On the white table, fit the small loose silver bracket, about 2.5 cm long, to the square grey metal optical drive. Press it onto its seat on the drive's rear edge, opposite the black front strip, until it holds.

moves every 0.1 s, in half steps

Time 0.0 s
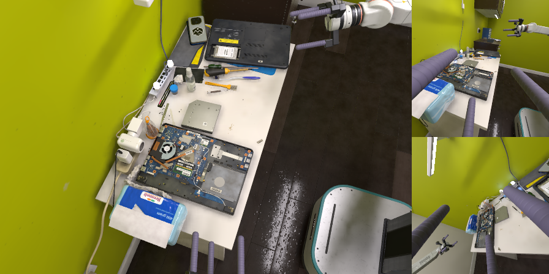C564 R558680438401512491493515599116e719676444 L493705281504507600595469498116e564640192

R502498500500500500464 L502498500
R499504494504500497500 L501500506500498498500
R496514484509500493500 L499504518499494494500
R492526475512500488500 L498508531498492488500
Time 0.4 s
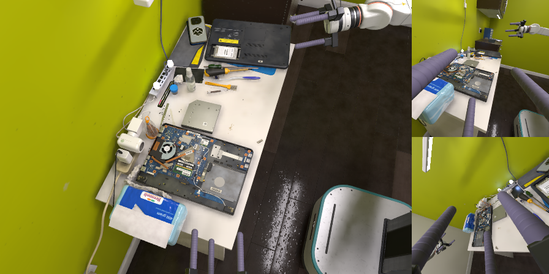C564 R557682436402515491493512599091e718675444 L492705283503507600594467500116e564640193

R488534472518502483500 L496510539496488484500
R485538470521502481500 L494512543496486484500
R485540464523502478500 L495512547495486482500
R484542462523502476500 L495514549497484480485
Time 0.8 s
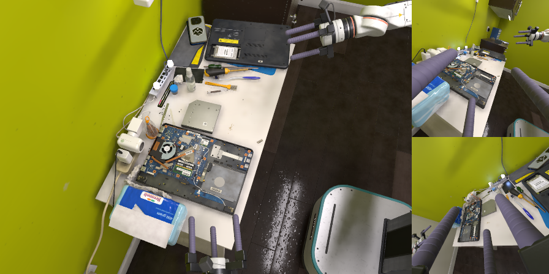C564 R553692428405532497495496600080e711672448 L491709294493511599588453511116e562638196

R484544462523502476500 L494514552497484480500
R486544462525502476500 L494516552495484481472
R486542464525502478500 L494514552495484482500
R486542464523502478500 L495514549495484482484
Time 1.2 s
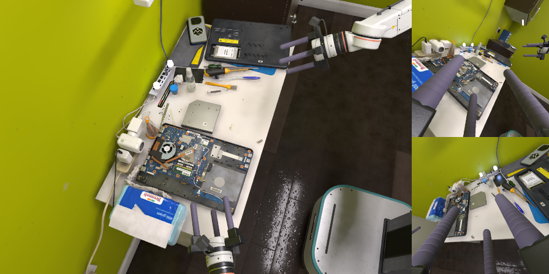C564 R549702420412548505494478597080e697658453 L489713306483515597578441523083e559637201

R486542462523502478500e405424512 L495514547495484481500
R486540462523502476500e398430505 L495514547495484481487
R484542462523500476500e388442496 L495516549495484482500
R485542464525500476500e390458492 L496514551495484482488
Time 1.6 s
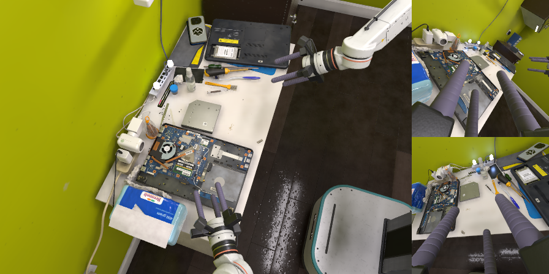C564 R545712412422560516490462592080e675643454 L487717317474521594565431533057e556636206

R486542464525502476500e385472485 L493514550495484481500
R486538464523502478500 L495514547497484480487
R486538464523502478500e386468466 L497514549497484482500e481502537
R488538463523502478500e385472459 L497514547495484482488e484502541
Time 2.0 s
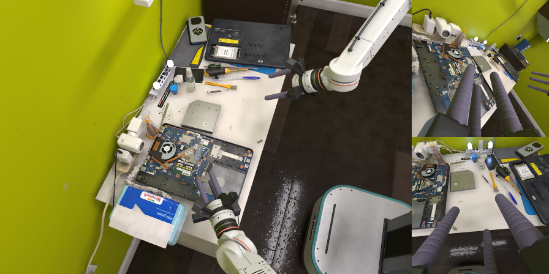C564 R542721404433568529483448584080e651636449 L485720328467528590550424542031e553636213

R486538464523502478500e388484454 L495514549495486482500
R486538464523502478500 L495514549495486482488
R486540464523502478500 L495514549495484481500
R486540464523502476500 L497516549495484481500
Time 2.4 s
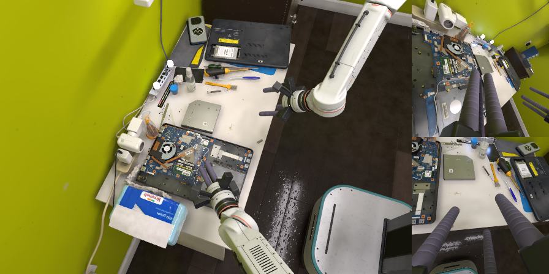C564 R538731396445572542475437574080e627632437 L484724339462536585532419549012e550637221

R486542464523500476500 L497514549495484482500
R486544464523500478500 L495516549495484481500
R486552462520502483500 L496516551495484481500
R484562460516502485500 L498514553495482481503
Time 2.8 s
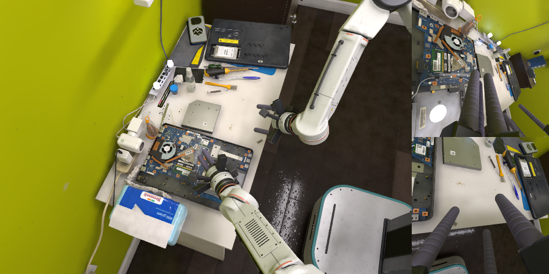C564 R535740389456572554466431564080e606633418 L482728349459544580516417554012e547636234

R487558466512500488500 L499512545496484484500
R490544473509500491500 L499508533496490488500
R496526484 L501502518499494494497
hold
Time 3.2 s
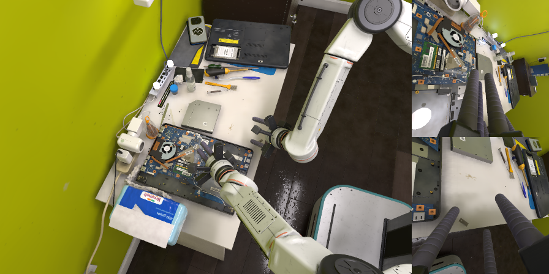C564 R532751382462571559461429559080e596640407 L481731357457549576503417556015e546632246

R502498500
L502496500
hold
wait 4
L504496501
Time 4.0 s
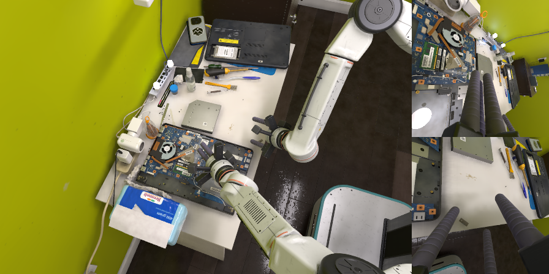C564 R532751382461571559461430559080e597640407 L481730357457549576504417556010e547632246

R502496502 L506496501
hold
hold
R504498499500500500460 L502496500
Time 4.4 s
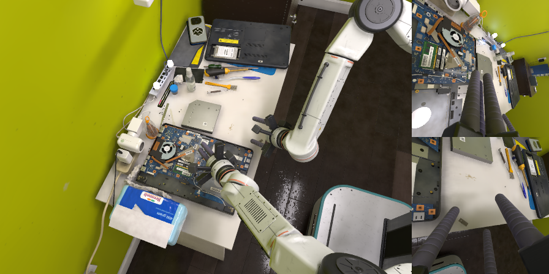C564 R532751383461571559461430559080e597640407 L482730357457549576504417556010e547631247

R504500497502500500460
R503504495500500500460
R503508493500500500460
R503506493500500500473
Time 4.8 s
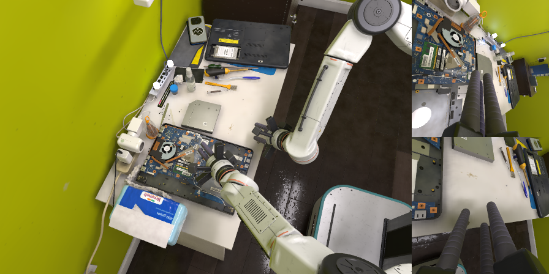C564 R533752382461571559461429559040e596641406 L482730357457549576504417556010e547631246

R505506491
R505506493
R505508493
R503508493
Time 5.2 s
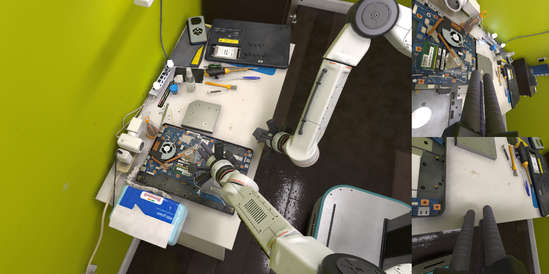C564 R533754380461571559461429559020e595642405 L482730357457549576504417556010e547631246

R503506493
R505506493500502500500
R505506493
R505506493
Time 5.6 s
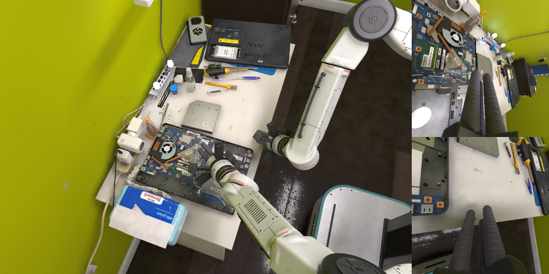C564 R534756379462571559462429560020e594644404 L482730357457549576504417556010e547631246

R505506493
R503508495
R502510498
R502508500
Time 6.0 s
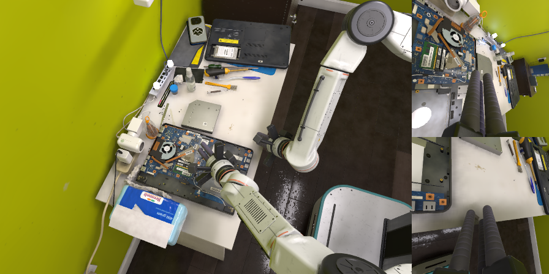C564 R534758377462571559461429560020e593645402 L482730357457549576504417556010e547631246

R502506502
R502504500
R502504500
R502502500
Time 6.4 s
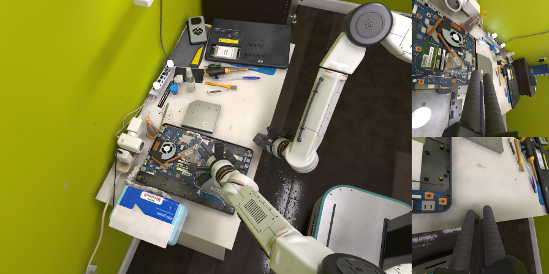C564 R534759378462571559462429560020e593646402 L482730357457549576504417556010e547631246

R502502500
R502502500
R502502500
R502502500
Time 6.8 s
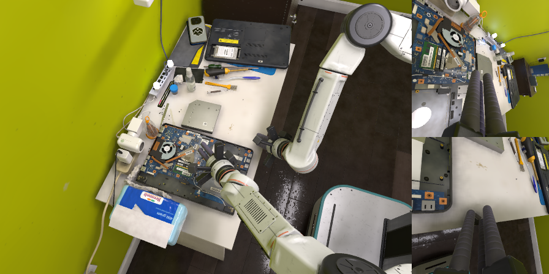C564 R534760377462571560462429560020e593647402 L482730357457549576504417556010e547631246

R502504502
hold
R502506502500500500500
R502508502
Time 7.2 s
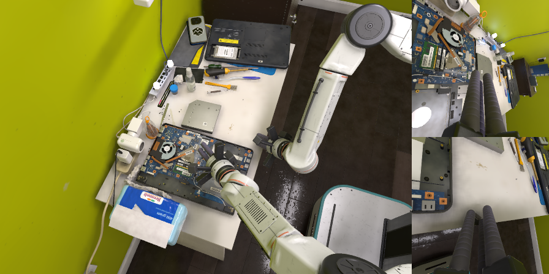C564 R534760377462571560462429559019e593647402 L482730357457549576504417556010e547632246

R502498502
hold
hold
hold
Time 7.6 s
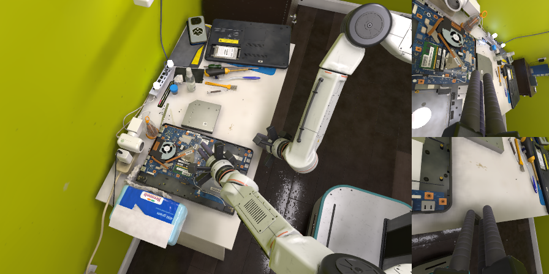C564 R534760378462571560462429559020e593647402 L482730357457549576503417556010e547632246

hold
hold
R504500499500500500489
R504502497
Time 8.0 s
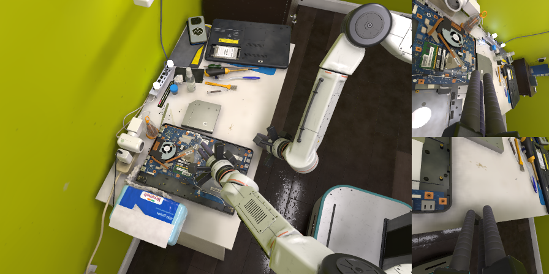C564 R534760377462571560462429560014e593647402 L482730357457549576504417556010e547631246

hold
hold
hold
R500488502495506497500
R497476509489512494506
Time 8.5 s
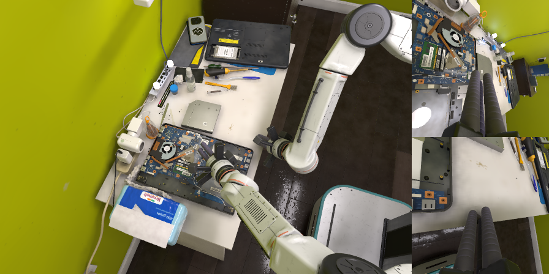C564 R534759377464572559462430561012e593647402 L482730357457549576504417556010e547631246

R487472520483518492500
R479474534478524491500
R470476545474526490500
R463480552474526490500
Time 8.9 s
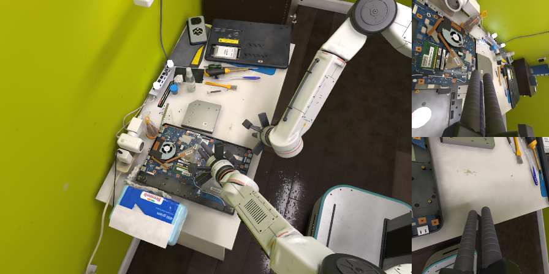C564 R529754384479583552469444577012e598646411 L482730357457549576504417556010e547631246

R460484557474526492500
R458486559475524494500 L503500504
R455488561473524496500 L501506518499496494500
R455490563473526498500 L498514539498490488500
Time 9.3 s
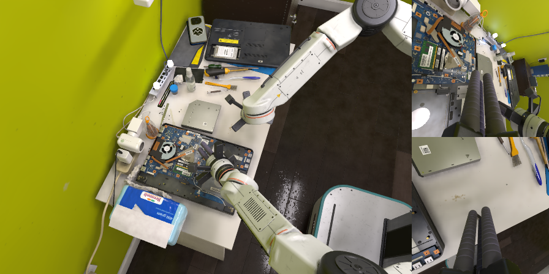C564 R521751395492591540481460589012e602651418 L482731357457550575503417556010e547632249

R455492563473526498500 L495524561495486482500
R455494561474524500500 L493532578495482479500
R458496557476524502500 L494532580495482479500
R461498550478522503500 L495530576495482479500
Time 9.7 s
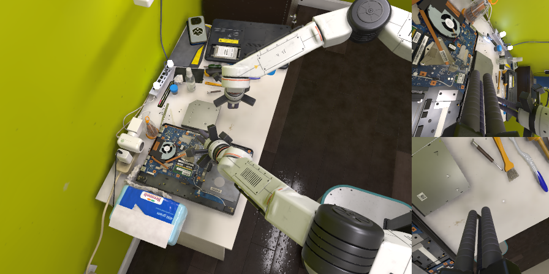C564 R509750411501598518502482598012e601657418 L479738374457559568482420558010e548634270

R468502541478522503500 L493532576495482481500
R475508534476524504500 L495538578495486482500
R481518525477524506500 L495542576496490488500
R488526516477524507500 L494546568499492492500e515594558
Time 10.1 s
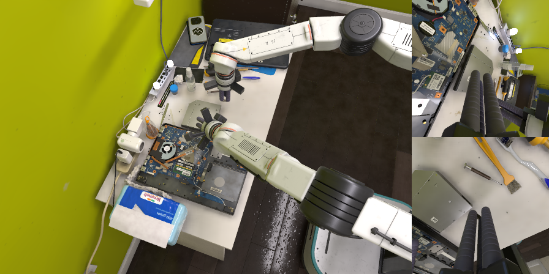C564 R502753419500600500520500598012e598666413 L477747392459567562466426557010e553645289

R493524507482518505500 L494544557499494496500e510604539
R500510500492510503500 L491540548e513604534
L495536533500496498500e514592528
R504496499 L500524512
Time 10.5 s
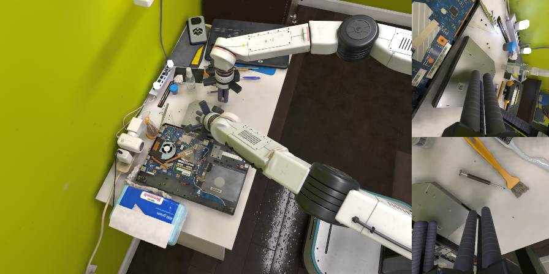C564 R501757420497600492528509595012e599670413 L476756403459569560462427557010e555662297

L502514498
L503514493
L507512493
L513514492
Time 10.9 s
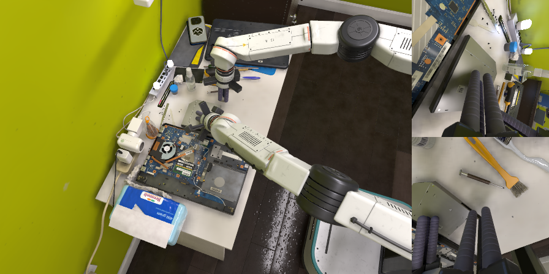C564 R501756420497600492528509596012e598670412 L476757403458567561462426556010e556665297

L523514491
L534514487
L540514486
R504496497 L542514486
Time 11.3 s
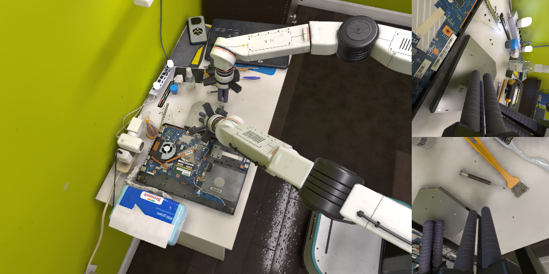C564 R501756420497600492528509596012e598670412 L479757402458567561462426555010e556657299

L542514486
L542514486
L542514486
L542514486
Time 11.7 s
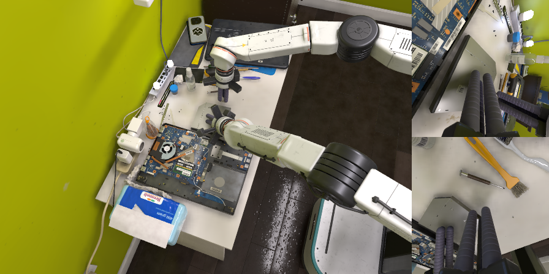C564 R501756420497600492528509596012e598670412 L487757399458567561463425555010e560648303

L540514486
L540514486
L536514486
L531514489
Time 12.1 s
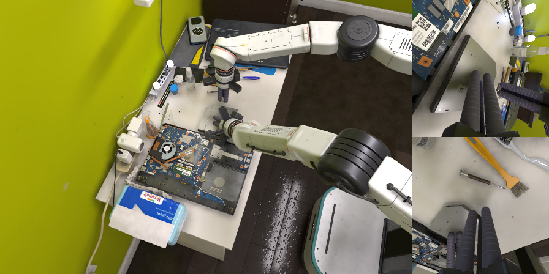C564 R501756420497600492528509596012e598670412 L493757397458567561463426555010e564642307

L523514491
L517514493
hold
hold
hold
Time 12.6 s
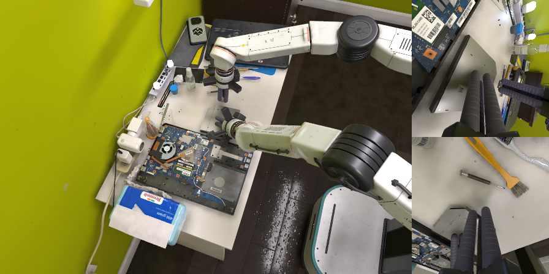C564 R501756420497600492528509596012e598670412 L495757397458567561463426555010e565641308

hold
R503496495
hold
hold
hold
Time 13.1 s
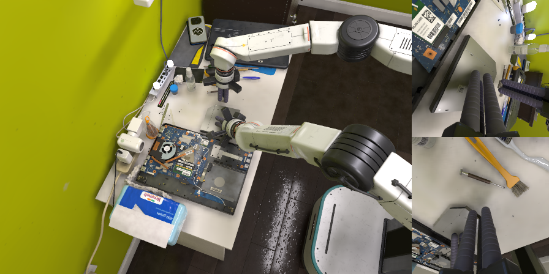C564 R501756420497600492528509596012e598670412 L495757397458567561463426556010e565641308

R504506497 L509514495
R504514497 L508514497
R502516500 L506514497
R500514500
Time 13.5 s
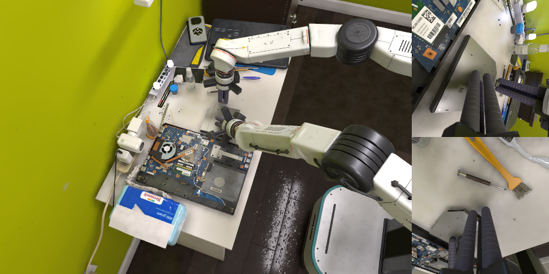C564 R501759420497600492528509596012e598671411 L495757397458567561462426556010e565641308

R502512500
R504508497
R504504499
R505504503
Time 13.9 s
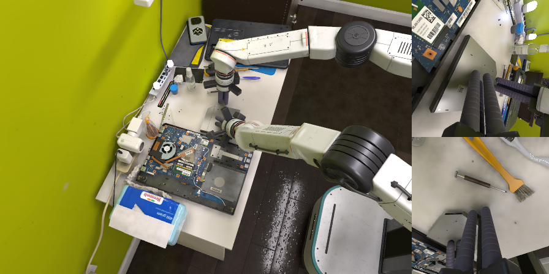C564 R501761420497600492528509596012e597673410 L495757397458567561462426556010e565641307

R505502505
R505502507
R505504509502500500500
R507504509504500497500
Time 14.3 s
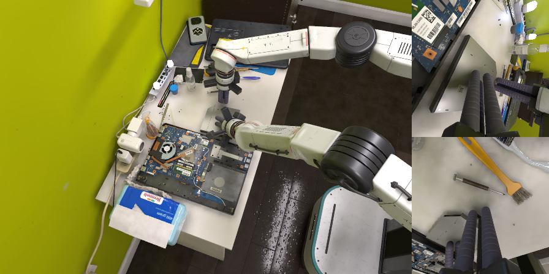C564 R501761422497600492528509596012e597673410 L495757397458567561462426556010e565641307

R507506507 L504514497
R505506505
hold
R505506503
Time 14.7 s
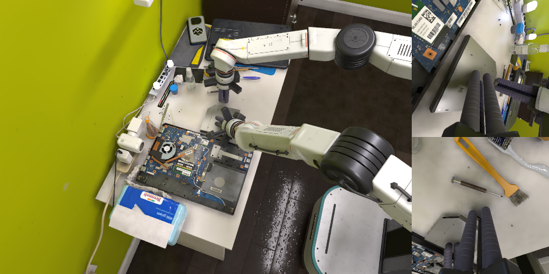C564 R502761423498600492528508596012e597674409 L495757397458567561462426556010e565642307

hold
hold
R504504499502500500500
hold
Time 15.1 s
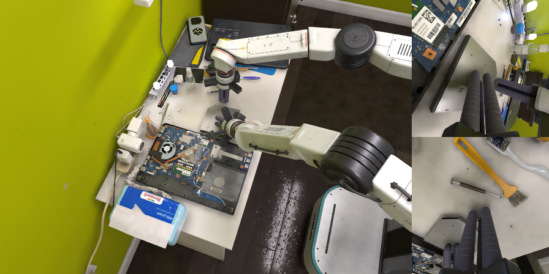C564 R502762423498600493528507596012e597674409 L495757397458567561462426556010e565642307

L504514499
hold
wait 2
R504504499
hold
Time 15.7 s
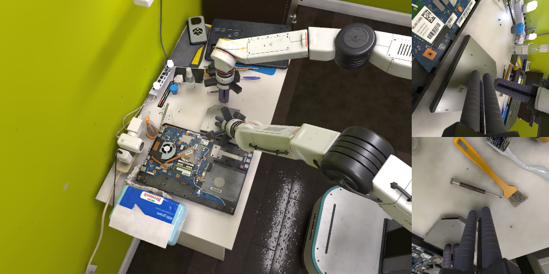C564 R502762423498600493528507596012e597674409 L495757397458568561462426556010e565642307

R504504501502500500500
hold
hold
R504500497500500500500
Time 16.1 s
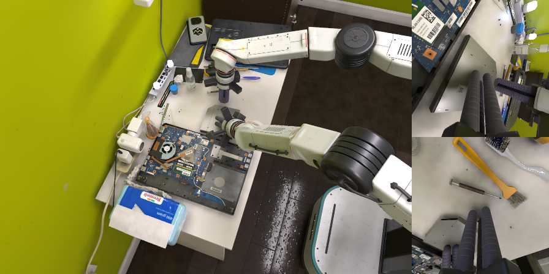C564 R502762424498600494528507596012e597674409 L495757397458568561462426556010e565642307

R503494493498500500500
R500492486496500501500
R497492480496500501500
R497496478
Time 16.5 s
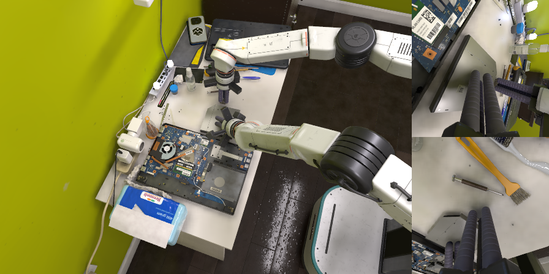C564 R501761422498600492528509596012e597673409 L495757397458568561462426556010e565641307

R497498482
R498498486
R501498490498500502500
R501500492
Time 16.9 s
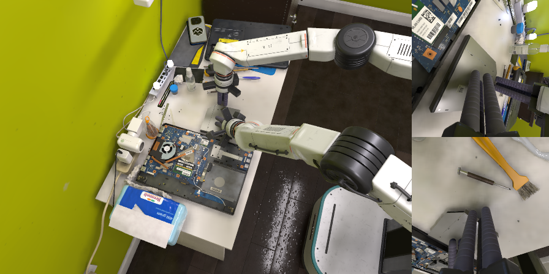C564 R500761419497600491528509596012e597673409 L495757397458568561462426556010e565641307

R501502494
R501504494
R503504493
R503504493502500500500
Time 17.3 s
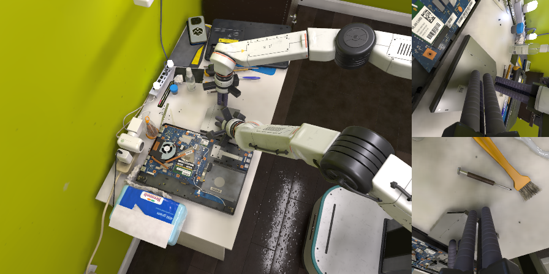C564 R500762418497600491528510595012e597673409 L495757397458568561462426556010e565641307

R503504493
R503506493
hold
hold
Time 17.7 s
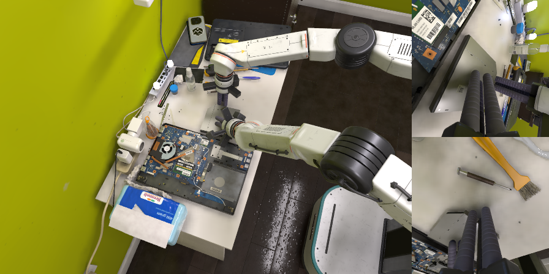C564 R500762419497600492528509595012e597673409 L495757397458568561462426556010e565641307

R503504493500500498514
R503504493500500498508
hold
hold
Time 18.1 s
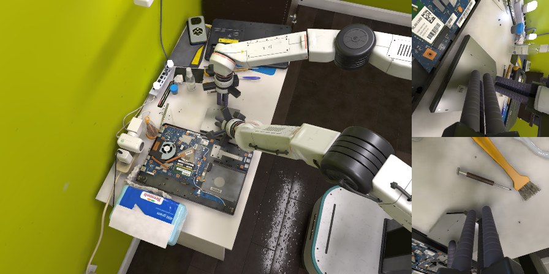C564 R500762418497600492529509595019e596674408 L495757397458568561462426556010e565641307

hold
R503504495 L506514499
R504500499
R507488505
R510470511
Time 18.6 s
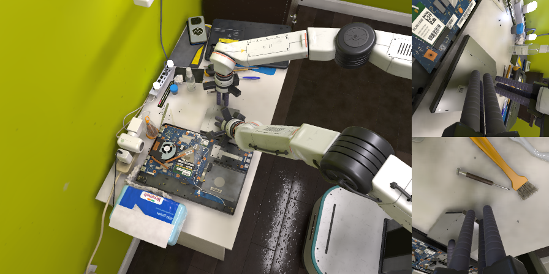C564 R501760419498600492529509595020e597673409 L495757397458568561462426556010e565641307

R518448515
R527436518500500500540
R530432522500500500540
R527436520498500500540
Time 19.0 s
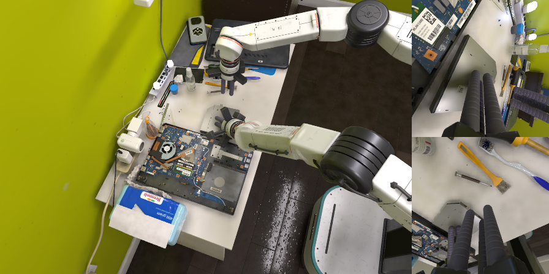C564 R506746424497600492529509595032e603664421 L495757397458568561462426556010e565641307

R522448515498500498540 L498514502
R516464510500500498525 L489514506
R509482503 L479514507
L471514506
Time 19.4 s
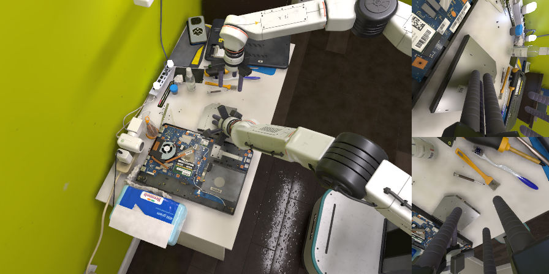C564 R509740426497600492529509595070e607659425 L491757399459568561462426556010e562645305

L466514505
L464514505
L467514507
R502500500 L466514505
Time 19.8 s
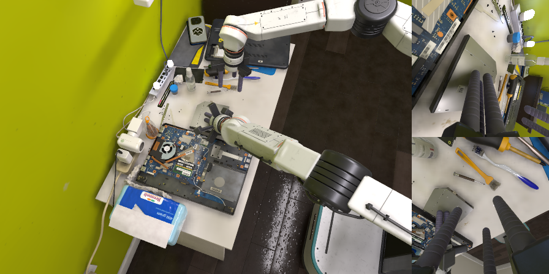C564 R509740426497600492529509595070e607659425 L483757402459568561462427556010e558653300

L466512505
L468508503
L481494497
L499472490
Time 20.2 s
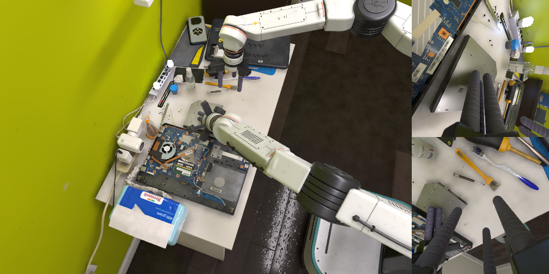C564 R508741426498600491529509595070e607659425 L478757402459569560461427557010e555661297

L513446478
L527430464500500502540
R503494495 L536428454500500502540
L535436452500500500540
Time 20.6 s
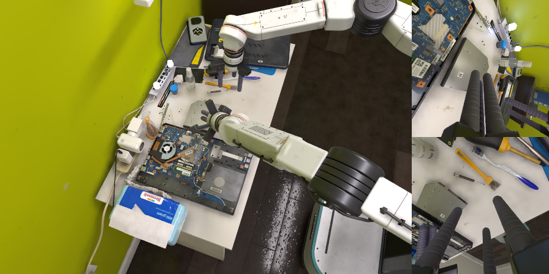C564 R508740426497600491529509595070e608658426 L482744396458568561462426556010e557640296

L529452461500500498540
R502500498 L520470473500502498540
L512484486500502500520
hold
